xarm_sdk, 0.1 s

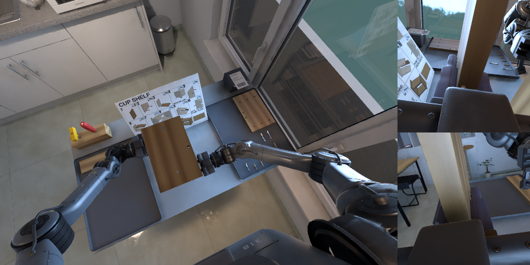R 304 1 223, 4 100 4, 100 -4 4, 20. L 483 39 229, -4 -100 0, -100 4 -3, 20. Base. Camera 208 -22 966, 30 -13 -94, -40 -92 0
right.set_servo_cartesian([304.1, 0.9, 222.9, 43.5, -87.1, -135.7])
right.set_gripper_position(183)
left.set_servo_cartesian([482.8, 39.0, 228.6, -86.0, -88.1, 173.9])
left.set_gripper_position(184)
base.move(0.0, 0.0, 0.0)

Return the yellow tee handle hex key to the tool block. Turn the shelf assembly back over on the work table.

right.set_servo_cartesian([302.4, 1.9, 221.5, 73.3, -81.9, -164.9])
right.set_gripper_position(0)
left.set_servo_cartesian([479.4, 37.9, 246.3, -91.4, -82.6, 179.2])
left.set_gripper_position(0)
base.move(-0.2, -0.1, 0.0)
